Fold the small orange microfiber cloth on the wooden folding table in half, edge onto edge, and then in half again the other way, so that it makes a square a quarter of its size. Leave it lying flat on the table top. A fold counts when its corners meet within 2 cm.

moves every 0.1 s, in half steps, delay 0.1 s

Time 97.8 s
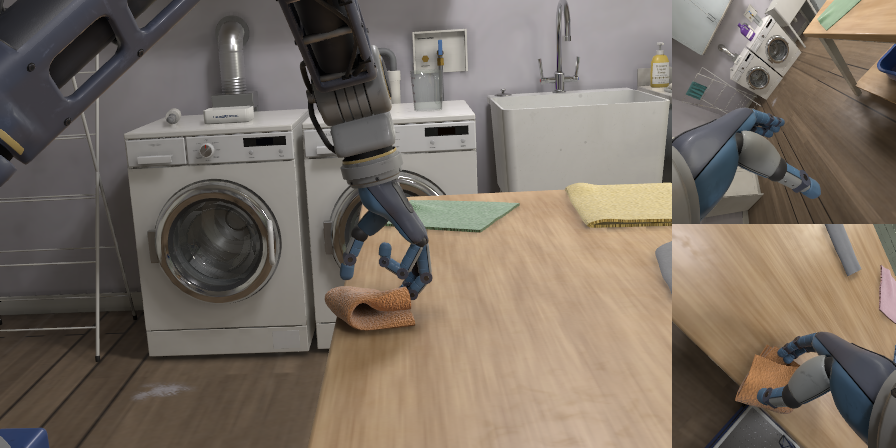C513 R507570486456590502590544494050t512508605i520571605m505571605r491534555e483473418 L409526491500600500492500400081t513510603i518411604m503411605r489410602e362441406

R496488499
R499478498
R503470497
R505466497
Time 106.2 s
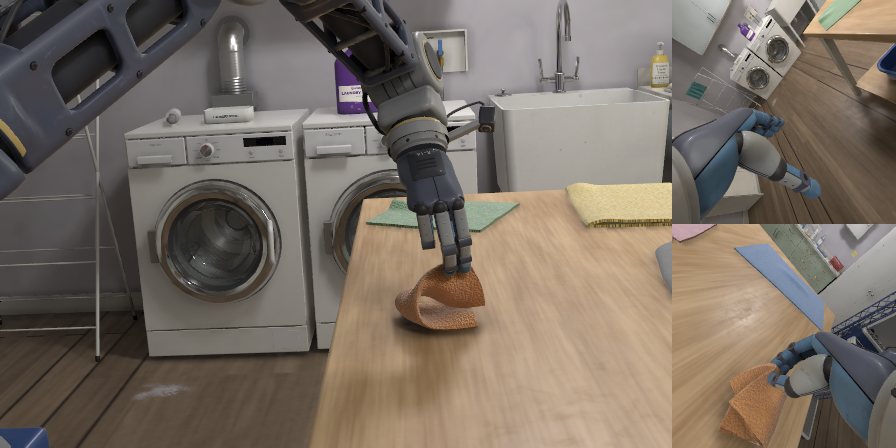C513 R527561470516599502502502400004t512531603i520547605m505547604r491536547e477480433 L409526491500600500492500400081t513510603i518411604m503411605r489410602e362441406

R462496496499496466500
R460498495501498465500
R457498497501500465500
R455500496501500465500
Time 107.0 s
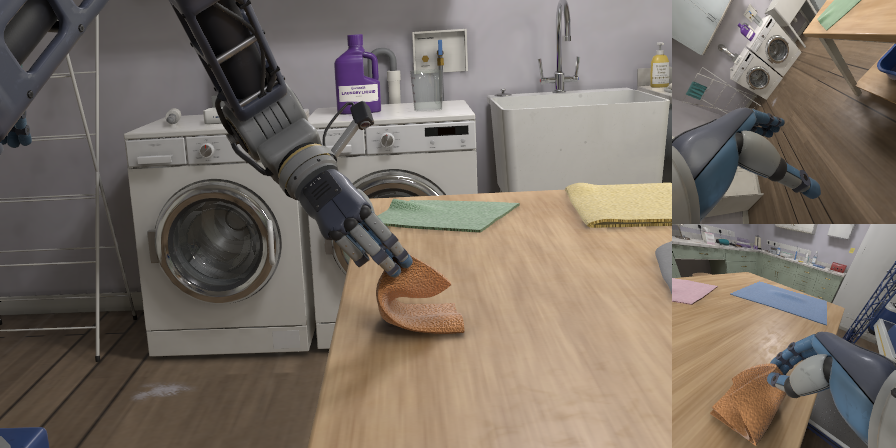C513 R511560469562578504506500400004t512531603i520547605m505547604r491536547e458470438 L409526491500600500492500400081t513510603i518411604m503411605r489410602e362441406

R461518498501502473500
R462524496501502473500
R466526495502500476500
R472526496502500478500
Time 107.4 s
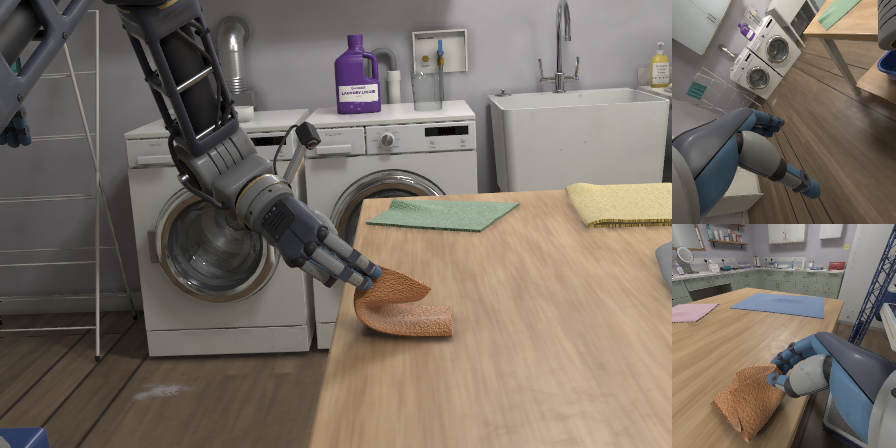C513 R504563469577564504505500400004t512531603i520547605m505547604r491536547e451473444 L409526491500600500492500400081t513510603i518411604m503411605r489410602e362441406

R480520499502500486500
R490510499500500492500
R497502497
hold
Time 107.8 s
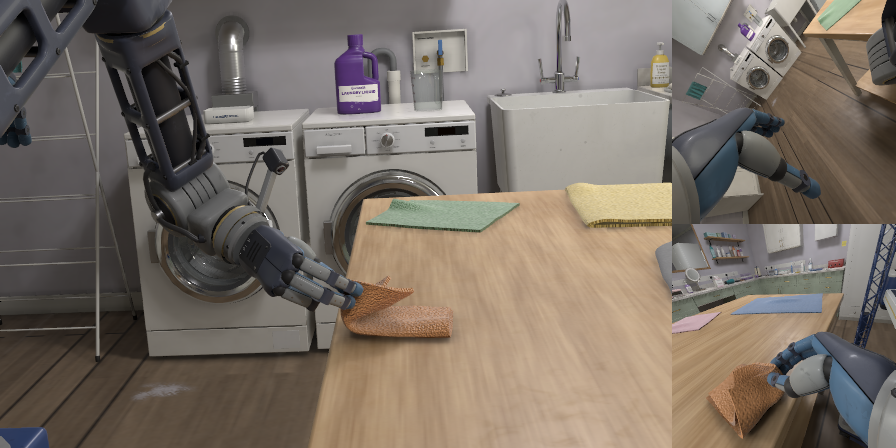C513 R500567469584555505506500400004t512531603i520547605m505547604r491536547e447477449 L409526491500600500492500400081t513510603i518411604m503411605r489410602e362441406

hold
hold
hold
R511468499501498502500
R523440498500496506500
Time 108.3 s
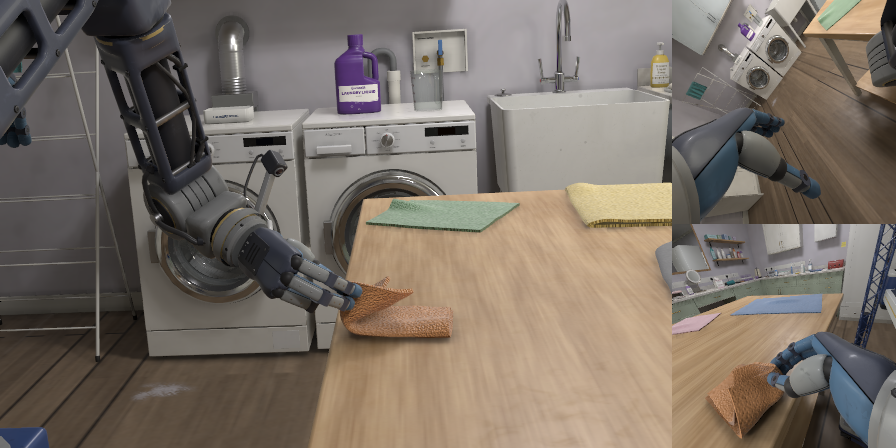C513 R500567469584554505506500400004t512531603i520547605m505547604r491536547e447477449 L409526491500600500492500400081t513510603i518411604m503411605r489410602e362441406

R527428499500496506500
R527434501498496506500
R526438503499496504500
R524444502
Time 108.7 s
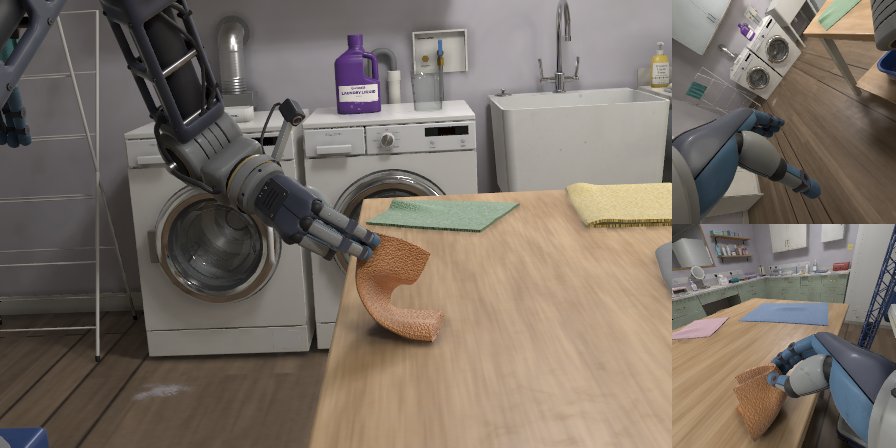C513 R505553469581558507509500400004t512531603i520547605m505547604r491536547e447468442 L409526491500600500492500400081t513510603i518411604m503411605r489410602e362441406

R522450504
R519458505
R511472505
R506486502
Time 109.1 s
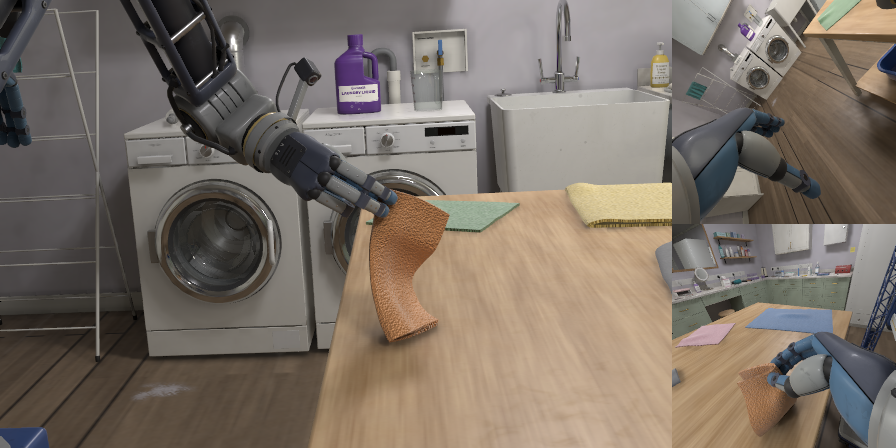C513 R510544470581558508509500400004t512531603i520547605m505547604r491536547e448464437 L409526491500600500492500400081t513510603i518411604m503411605r489410602e362441406

R502494501
R501496498
hold
hold
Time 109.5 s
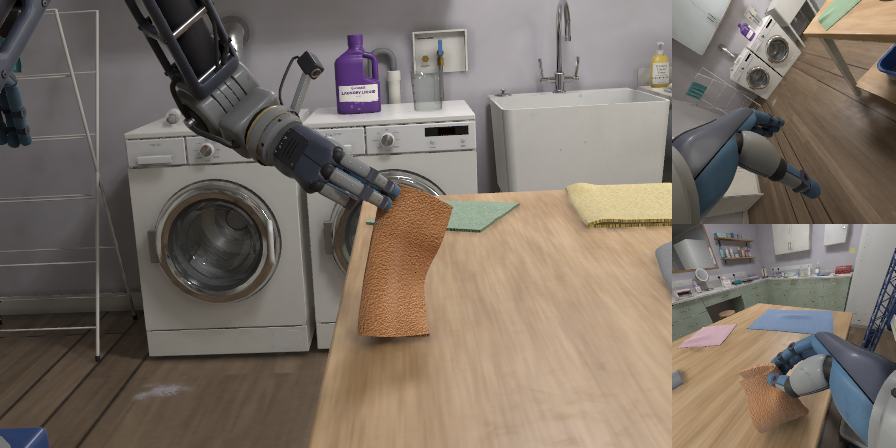C513 R510543471581558508509500400004t512531603i520547605m505547604r491536547e448464437 L409526491500600500492500400081t513510603i518411604m503411605r489410602e362441406

hold
hold
hold
R501504511489492501500
R504512522476484504500
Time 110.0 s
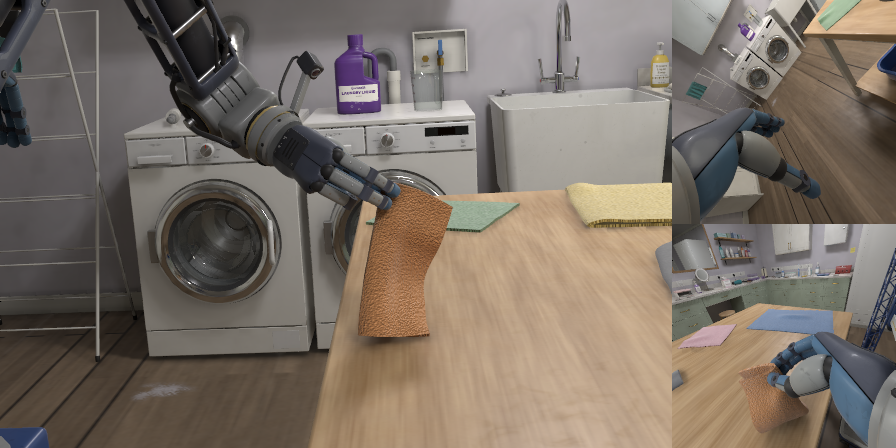C513 R510543471581558508510499400004t512531603i520547605m505547604r491536547e448464437 L409526491500600500492500400081t513510603i518411604m503411605r489410602e362441406

R507518529469480506500
R507518529469480506500
R505516528472480505500
R503516526472480505500
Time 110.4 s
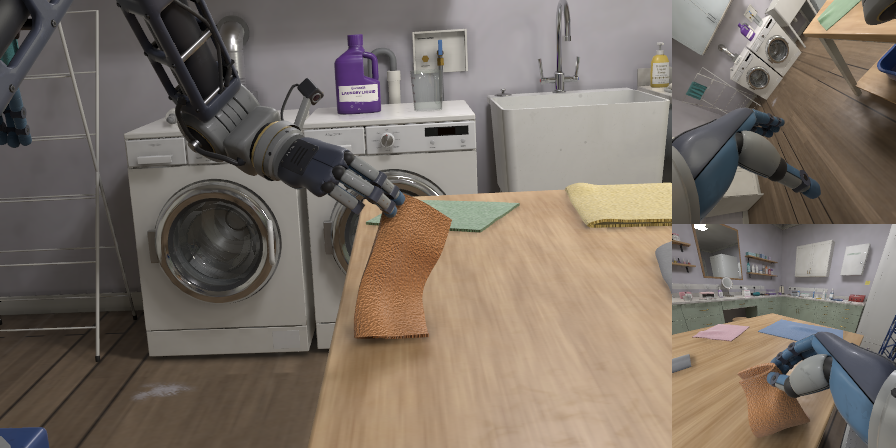C513 R512547477577563505524479405004t513531603i520547605m505547604r491536547e449469442 L409526491500600500492500400081t513510603i518411604m503411605r489410602e362441406

R503518526472480505500
R504518524470478504500
R503518526470478504500
R503518526472480505500
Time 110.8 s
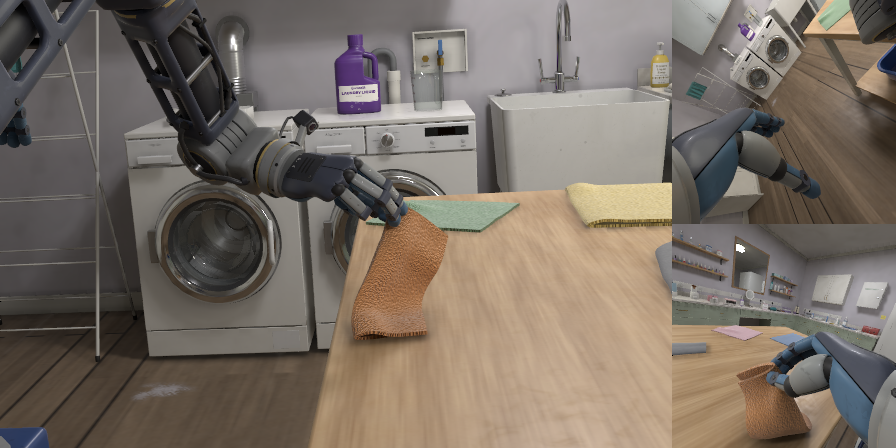C513 R513551483574567503539460417004t514531603i520547605m505547604r491536547e449474447 L409526491500600500492500400081t513510603i518411604m503411605r489410602e362441406

R502520523474482505500
R502518523474482505500
R502520523474480505500
R502520523474482503500
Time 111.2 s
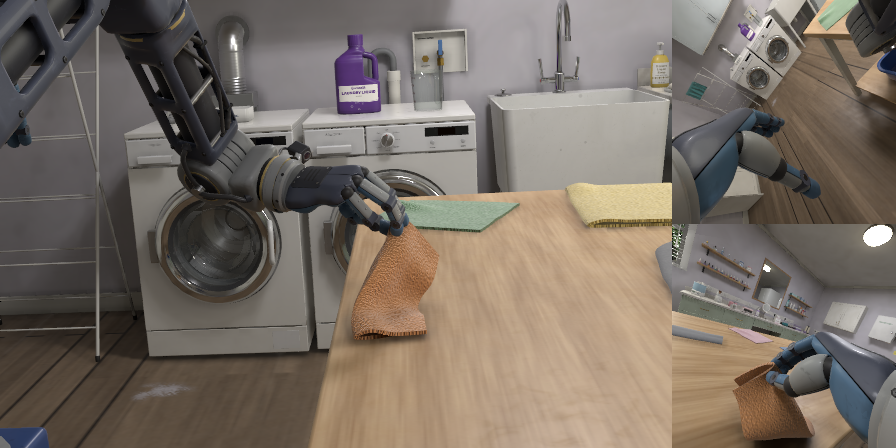C513 R513556488571570499551447433004t515531603i520547605m505547604r491536547e449479450 L409526491500600500492500400081t513510603i518411604m503411605r489410602e362441406

R502522523474482503500
R501522525474482505500
R500522523474482505500
R501520521476482504500
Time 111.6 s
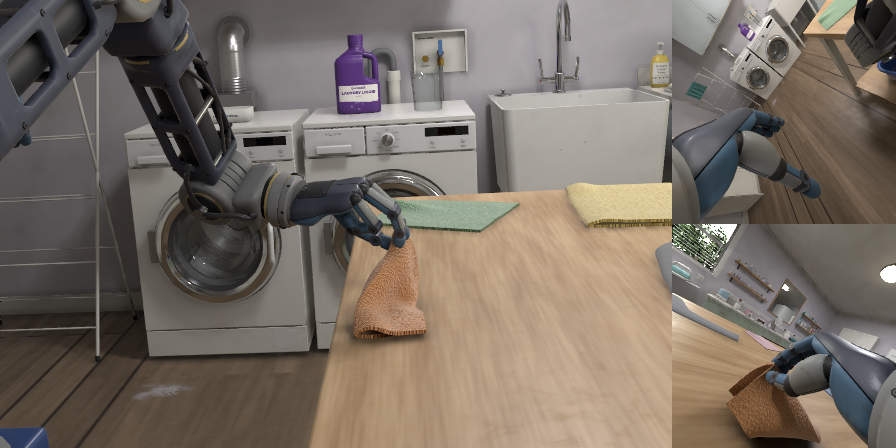C513 R514561494569572494561437452003t515531603i520547605m505547604r491536547e448484454 L409526491500600500492500400081t513510603i518411604m503411605r489410602e362441406

R501522519476482504500
R503520519474482505500
R502522517478484504500
R502520517482486504500
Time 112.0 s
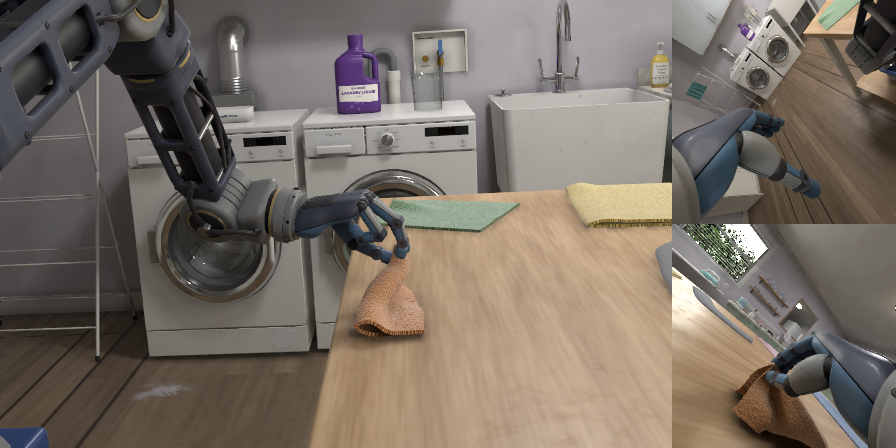C513 R514566498568573489568432473003t515531603i520547605m505547604r491536547e448489456 L409526491500600500492500400081t513510603i518411604m503411605r489410602e362441406

R500520516485488502500
R500520515485490502500
R501518513485490502500
R499516510487490503500
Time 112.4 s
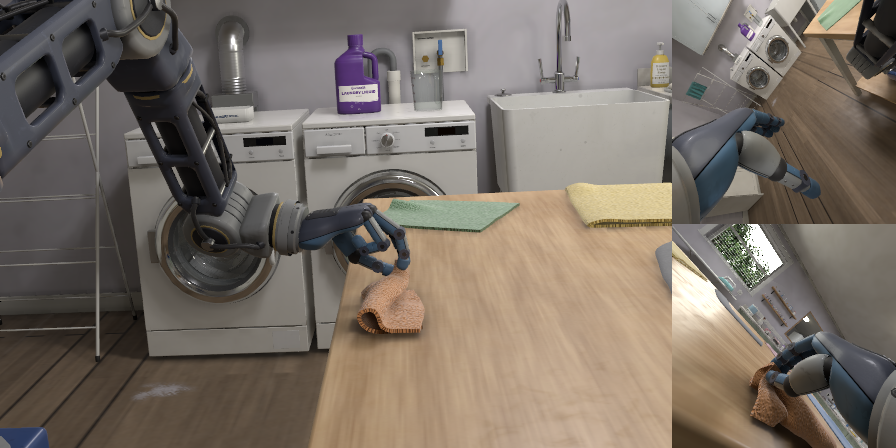C513 R514570502567573486571431487003t516531603i520547605m505547604r491536547e448493458 L409526491500600500492500400081t513510603i518411604m503411605r489410602e362441406

R498510506491494502500
R499504502496496501500
R500502500498498501500
hold
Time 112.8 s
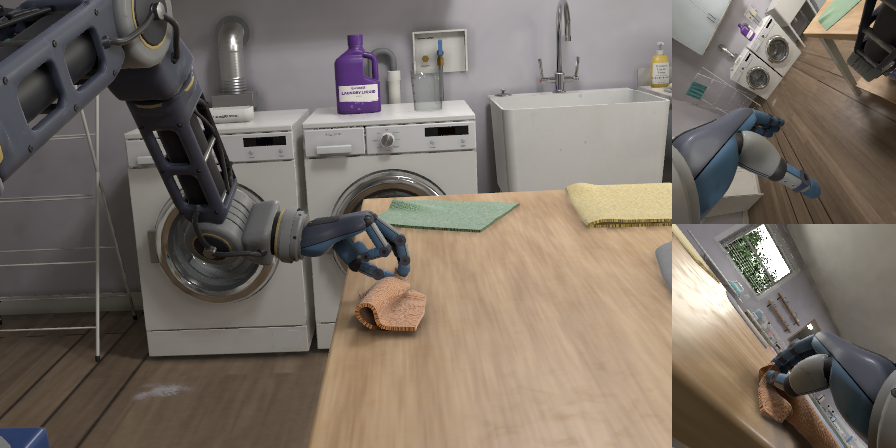C513 R514573503567573485573432494003t516531603i520547605m505547604r491536547e448495459 L409526491500600500492500400081t513510603i518411604m503411605r489410602e362441406

hold
hold
R501484490503494490500
R503468482505488481500
R505462481506486477500
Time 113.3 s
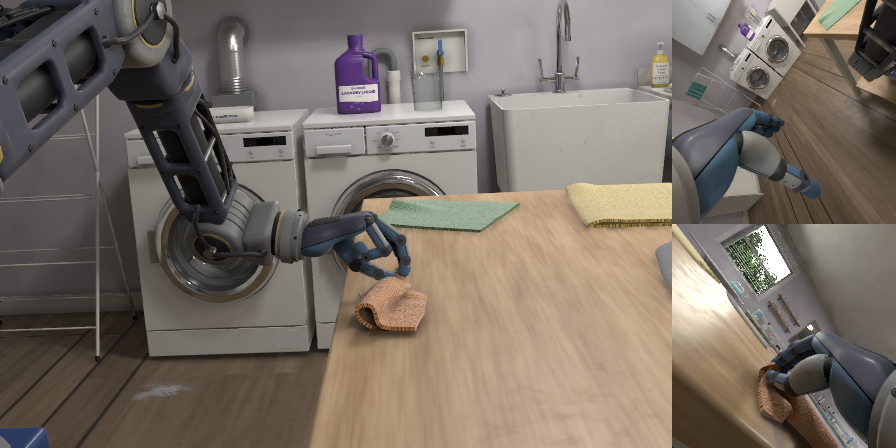C513 R514572503569571486571430495003t516531603i520547605m505547604r491536547e448494459 L409526491500600500492500400081t513510603i518411604m503411605r489410602e362441406

R510464480506486477500
R510466480506486477500e497488495
R510468480506486479500
R514472479504488478500
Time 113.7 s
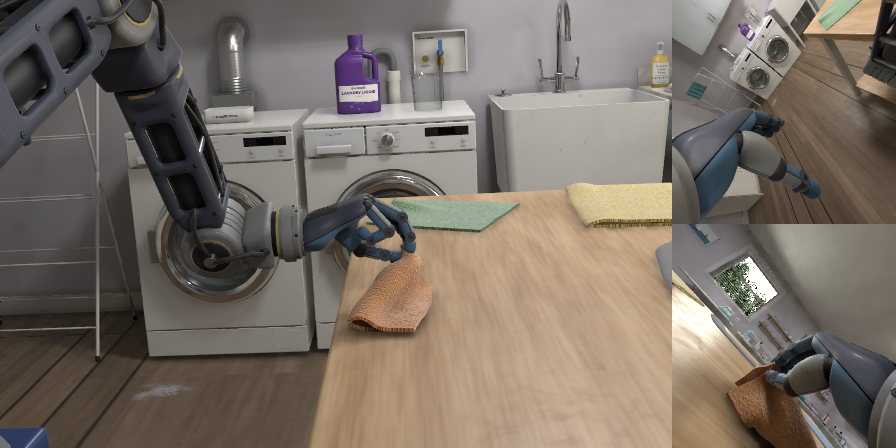C513 R516564499581559497559419498003t516531603i520548605m505547604r491536547e445490458 L409526491500600500492500400081t513510603i518411604m503411605r489410602e362441406

R516474479504486476500
R518476478506486477500
R520478479506486477500
R520480481506488479500
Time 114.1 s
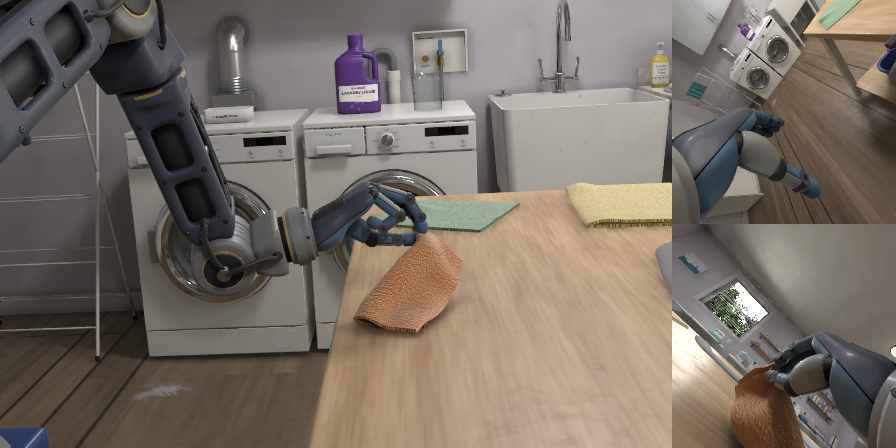C513 R520558495589545507545411500003t516532603i520548605m505547604r491536547e445489457 L409526491500600500492500400081t513510603i518411604m503411605r489410602e362441406

R519484482505490481500
R514488487504492486500
R508494492502496492500
R504496495
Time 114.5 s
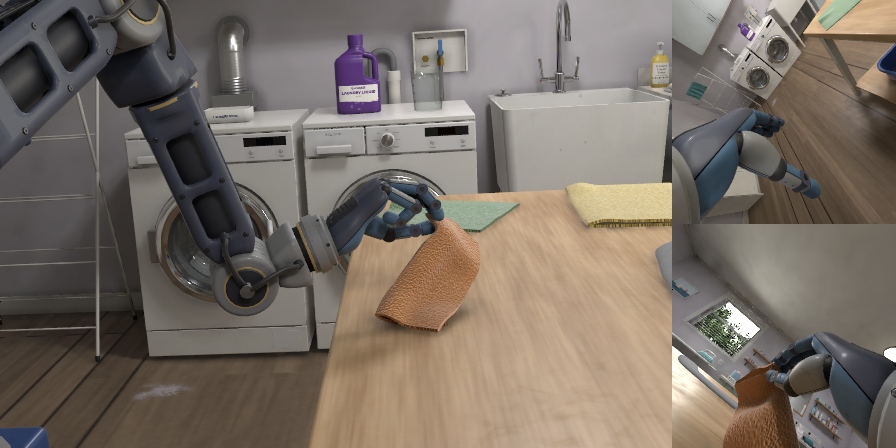C513 R524555493593532516533406500003t516532603i520548605m505547604r491536547e447492458 L409526491500600500492500400081t513510603i518411604m503411605r489410602e362441406

hold
hold
R499498498
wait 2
R489514509498508501500
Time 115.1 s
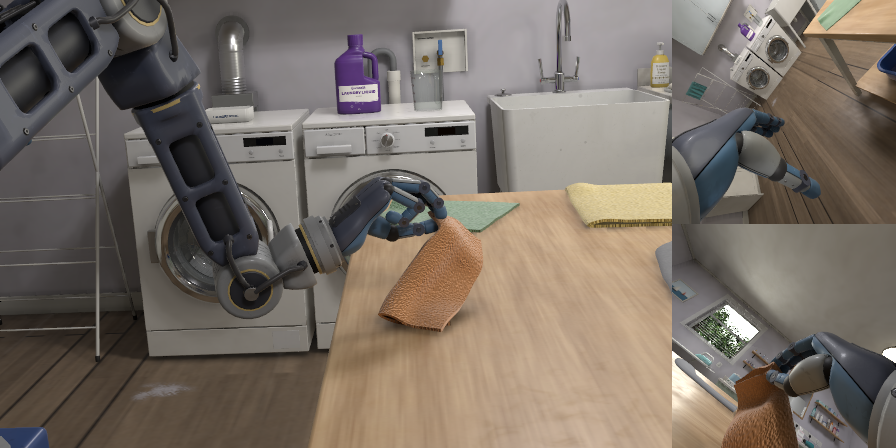C513 R525555492594531516532405500003t516532603i520548605m505547604r491536547e447492458 L409526491500600500492500400081t513510603i518411604m503411605r489410602e362441406

R478528519495516503500
R473534522496522505500
R476532520496522505500
R476530520495522505500
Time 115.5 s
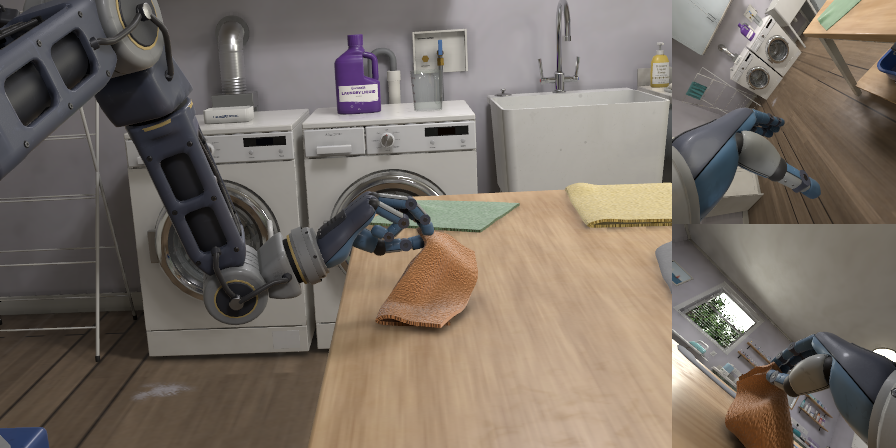C513 R521561496594534504534406498003t516532603i520548605m505547604r491536547e445497461 L409526491500600500492500400081t513510603i518411604m503411605r489410602e362441406

R474528520494520507500
R474524518496516514500
R477520516498510522500
R479518515498508529500
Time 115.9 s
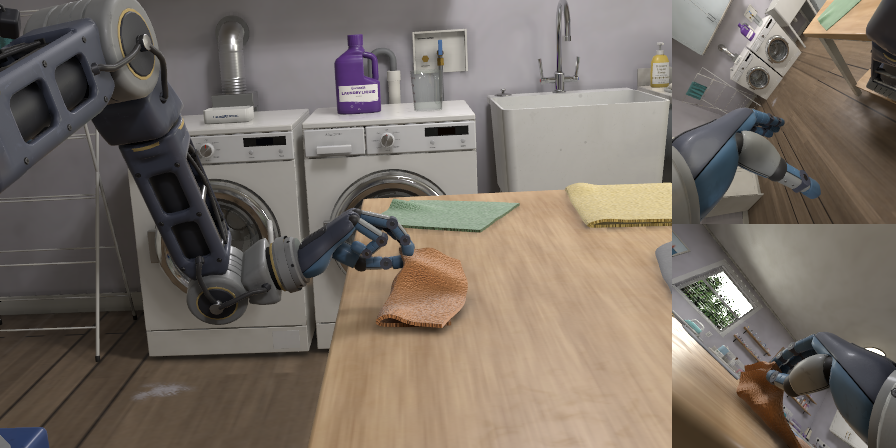C513 R515567500591541490541409497003t516532603i520548605m505547604r491536547e443503463 L409526491500600500492500400081t513510603i518411604m503411605r489410602e362441406

R477516515498508531500
R480514513499508527500
R483510510498506522500
R488506505500504516500
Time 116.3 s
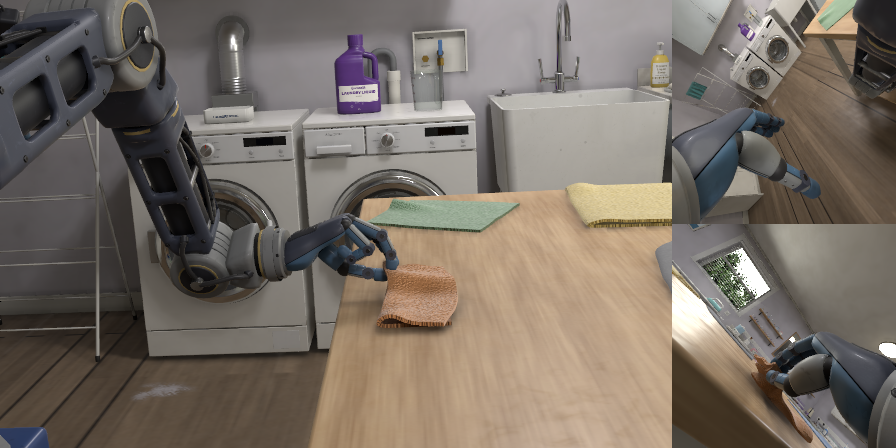C513 R511571503580558485558419495003t515531603i520548605m505547604r491536547e444500462 L409526491500600500492500400081t513510603i518411604m503411605r489410602e362441406

R493502502499502510500
R498500499m500497499
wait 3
R496496499t498506498i499497499m500499499r500500501
R492494500t498497500i500506500m500507501r500499504
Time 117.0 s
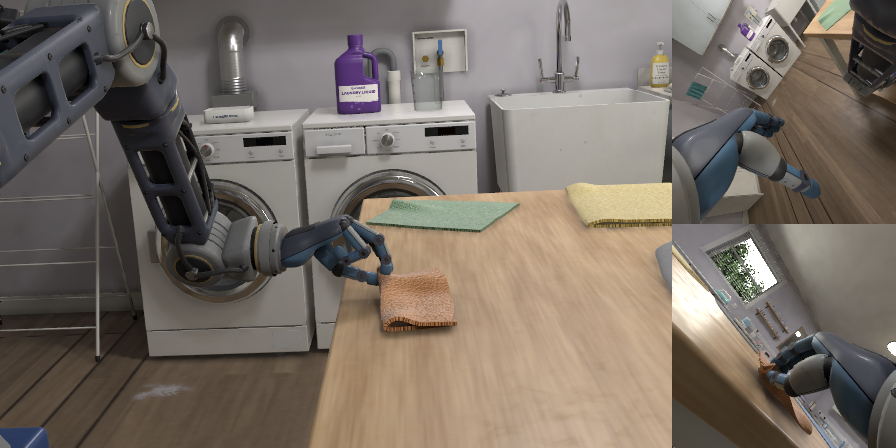C513 R509572503576563483563423495003t515531603i520548605m505547604r491536547e444499462 L409526491500600500492500400081t513510603i518411604m503411605r489410602e362441406

R492490500t498486501i500515500m500516501r500498506
R492488498501500502500t498482501i500517500m500517501r500500506
R492484498504502509500r500499505
R492480498508506515500
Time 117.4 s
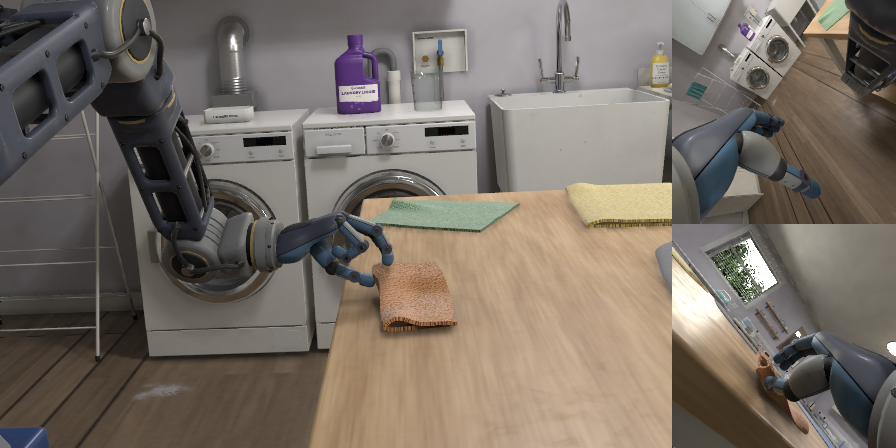C513 R508571504575564484564423495027t513521604i520560605m505560605r491535552e444497461 L409526491500600500492500400081t513510603i518411604m503411605r489410602e362441406

R495474496509508519500
R495472496509508519500
R497470497509508519500
R497474495511508520500
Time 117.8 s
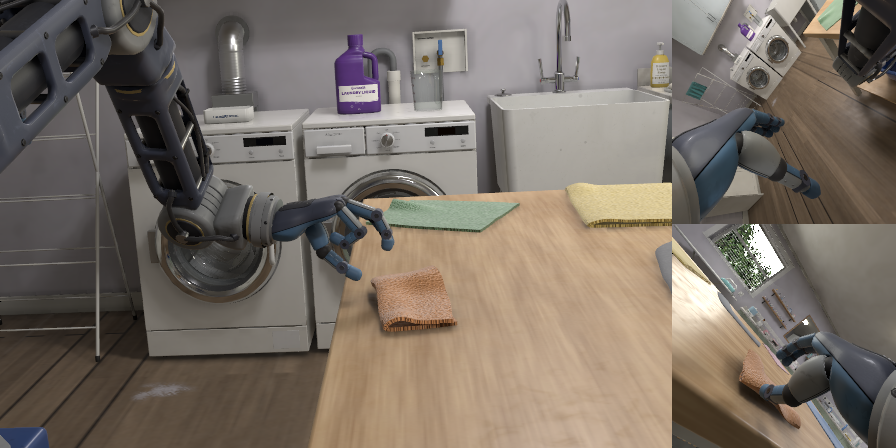C513 R506567503566573484572432487040t513513604i520566605m505565605r491534555e445490458 L409526491500600500492500400081t513510603i518411604m503411605r489410602e362441406

R500480494512516518500
R502484494512526516500
R504486495514530516500
R502484492515532514500
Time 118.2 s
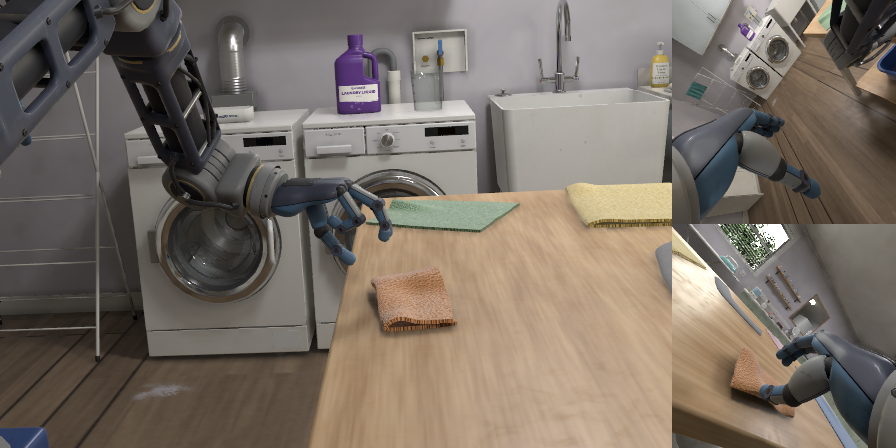C513 R506563503554583484578444472040t513513604i520566605m505565605r491534555e448486455 L409526491500600500492500400081t513510603i518411604m503411605r489410602e362441406

R502486492515532514500
R505486491515530514500
R505486489515530514500
R506488487512532516500
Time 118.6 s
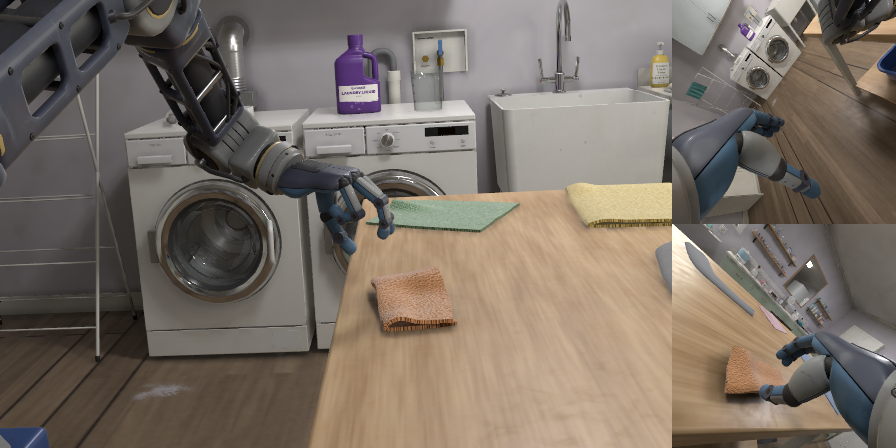C513 R506560502541590483574456449040t513513604i520566605m505565605r491534555e452487454 L409526491500600500492500400081t513510603i518411604m503411605r489410602e362441406

R508490488512532516500
R508490488515530514500
R508488486515530514500
R509490484515530514500
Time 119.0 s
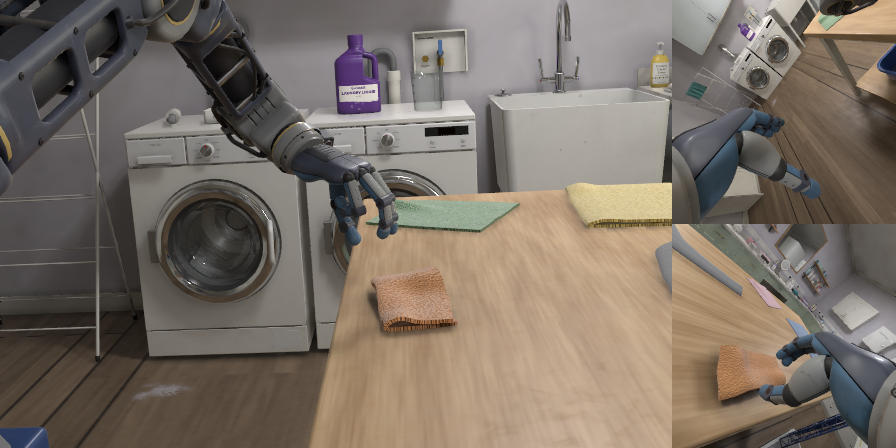C513 R507559499527595484564470429040t513513604i520566605m505565605r491534555e457488452 L409526491500600500492500400081t513510603i518411604m503411605r489410602e362441406

R509492484515530514500
R511492484515530514500
R514492481512532516500
R514494481512532516500
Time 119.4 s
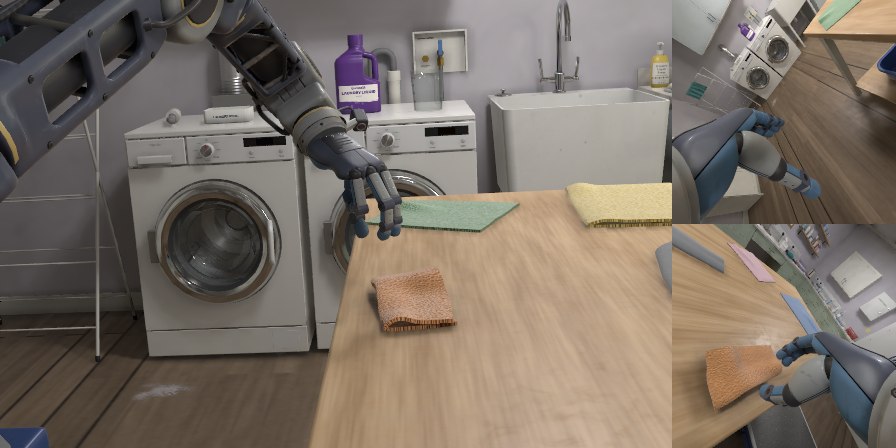C513 R509557497514599490549485414040t513513604i520566605m505565605r491534555e463488450 L409526491500600500492500400081t513510603i518411604m503411605r489410602e362441406

R513496483513528514500
R511496482511524511500
R508498488508516508500
R504498493505510504500
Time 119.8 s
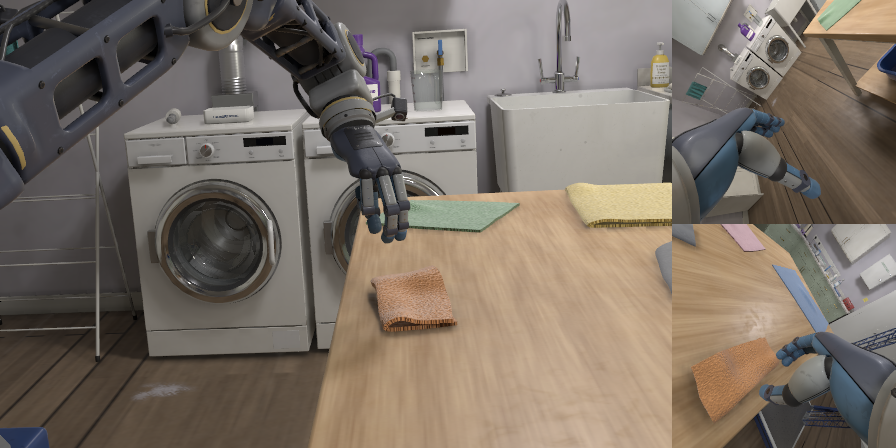C513 R511557493502600498531497405040t513513604i520566605m505565605r491534555e469490447 L409526491500600500492500400081t513510603i518411604m503411605r489410602e362441406

hold
hold
hold
R511516482499496502500t500493500i500507500m500507500
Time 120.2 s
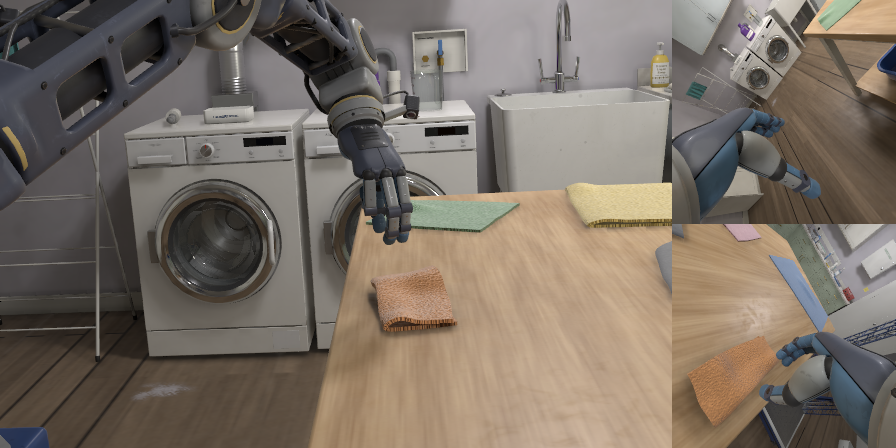C513 R512557493500600500526500404040t513513604i520566605m505565605r491534555e470490446 L409526491500600500492500400081t513510603i518411604m503411605r489410602e362441406

R522534467499492502500
R525540461500490500500
R522536467501490498500
R515534475500490500500
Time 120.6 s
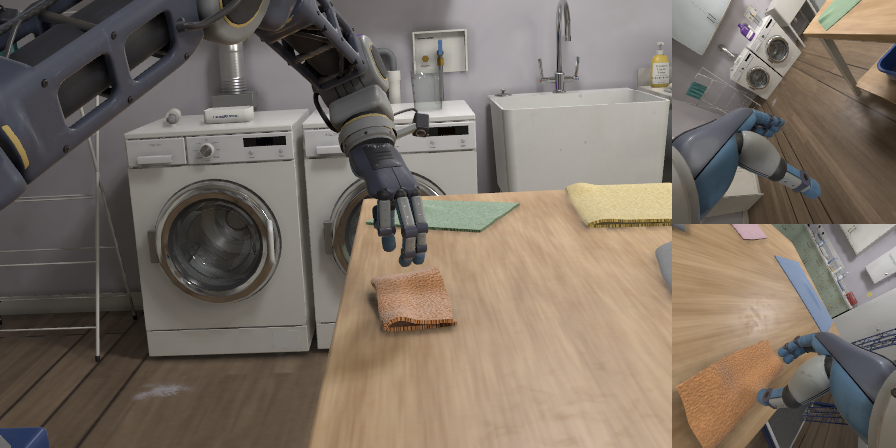C513 R516563488500600499531500405052t512507604i520572605m505572605r491534555e473488443 L409526491500600500492500400081t513510603i518411604m503411605r489410602e362441406

R509534484500492500500
R504532493
R501528496
R499526498
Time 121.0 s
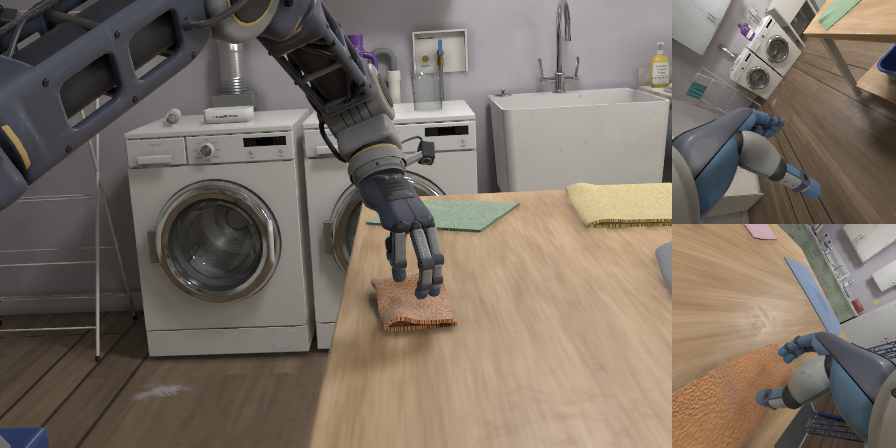C513 R518570484500600499536499407053t512506604i520572605m505572605r491534555e475489442 L409526491500600500492500400081t513510603i518411604m503411605r489410602e362441406

R499524498
R498512499502498501500
hold
R499500498500500500500
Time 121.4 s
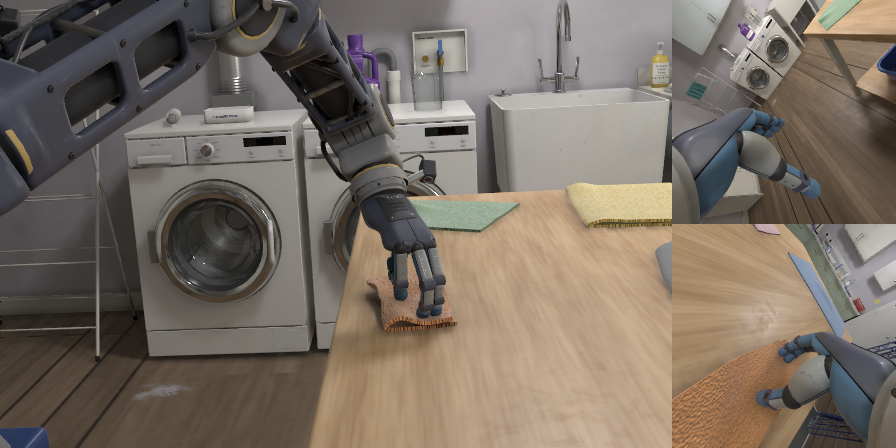C513 R518575484500600500536500407054t512506604i520572605m505572605r491534555e475491442 L409526491500600500492500400081t513510603i518411604m503411605r489410602e362441406

hold
hold
hold
R496500499500496500500
R494500498500484500500m500501500
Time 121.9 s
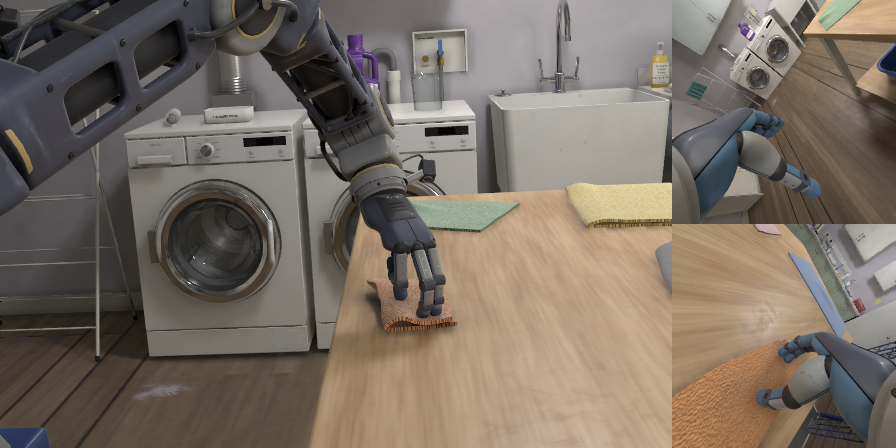C513 R518575484500600500536500407054t513506604i520573605m505572605r491534555e475491442 L409526491500600500492500400081t513510603i518411604m503411605r489410602e362441406

R492500498500470500500
R492498498502462501500i501499501
R493500496500458500500
R493500496500458500500
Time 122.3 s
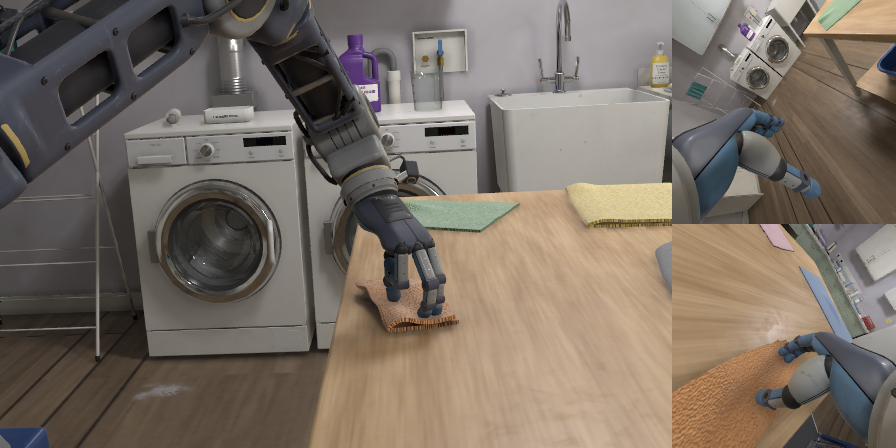C513 R517575484500600500553500415054t513506604i520573605m505573605r491534555e474487441 L409526491500600500492500400081t513510603i518411604m503411605r489410602e362441406

R492500498500460500500m500500501
R492500498500460500500
R492500498500460500500
R492500498502460501500
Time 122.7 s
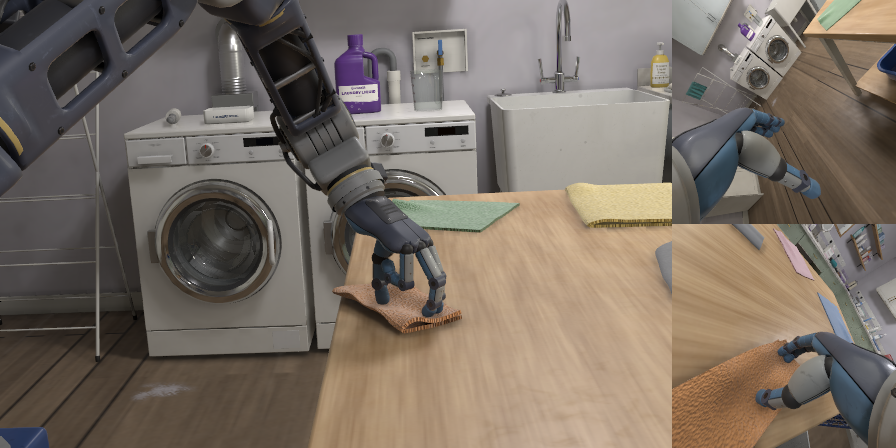C513 R516575484500600499575499434054t513506604i520573606m505573605r491534555e472480438 L409526491500600500492500400081t513510603i518411604m503411605r489410602e362441406

R492500498501460502500t499501500i500499499
R490500497499460502500
R490500497500460500500
R490500497502460501500i500499500
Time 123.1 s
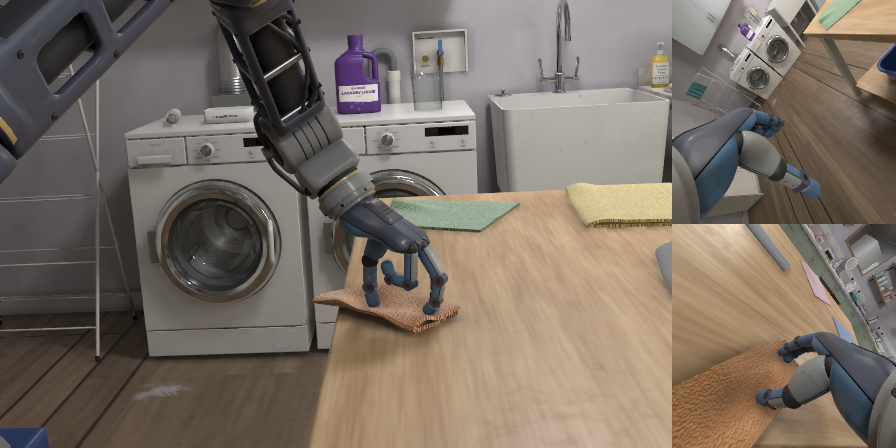C513 R514575484500600499591500459053t513507604i520572605m505572606r491534555e471475434 L409526491500600500492500400081t513510603i518411604m503411605r489410602e362441406

R490500497500460500500t499500501
R488500497500460500500
R488500497500460500500t499499500
R486500496502466501500m501500499
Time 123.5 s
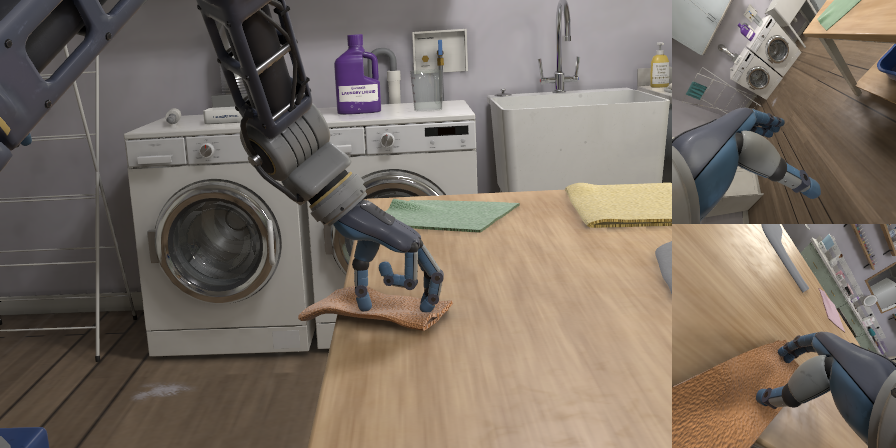C513 R512575483500600499599499487053t513507605i520572605m505572606r491534555e469470430 L409526491500600500492500400081t513510603i518411604m503411605r489410602e362441406

R485500496502470501500t500501499i500497500m500498499
R485500496500472500500t500507499i500494500m500494499r500500498
R483500495499474502500t500509500i499493500m500494500
R483500495499476502500t500506500m500495500r500500497
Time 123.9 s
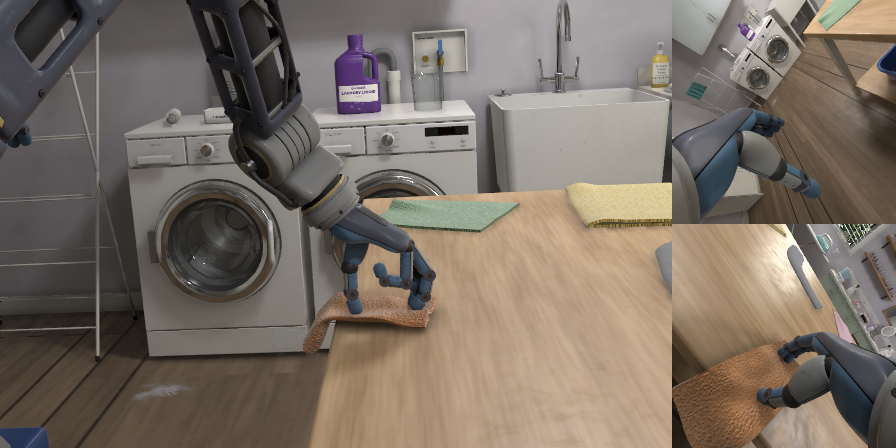C513 R509575483501600500599499510049t513509604i520570605m505571605r491534555e468467427 L409526491500600500492500400081t513510603i518411604m503411605r489410602e362441406

R485500496500480500500i500495500m500496500
R488500497500486500500m500496500r500500498
R492500498500492500500r500501498
R497500497500496500500i500498500r500501499
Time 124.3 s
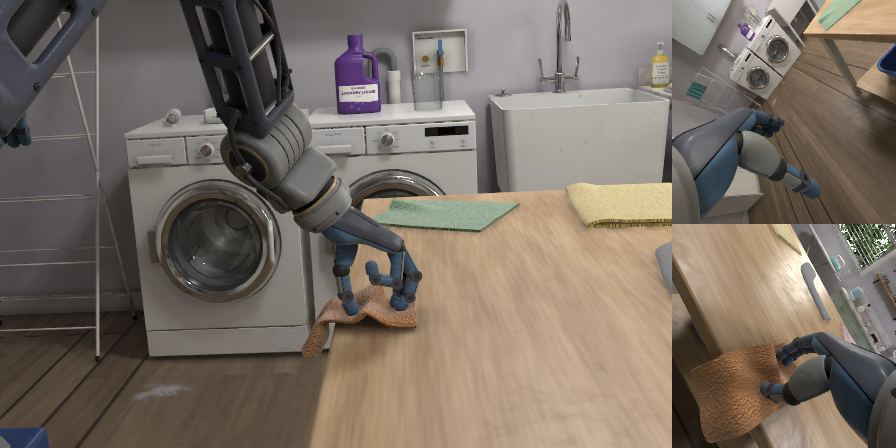C513 R507575483500600499597500525036t513516604i520564605m505565605r491534552e467465425 L409526491500600500492500400081t513510603i518411604m503411605r489410602e362441406

Ri500498500m500498500r500500501
Ri500498500
R498500499r500499502
hold
hold
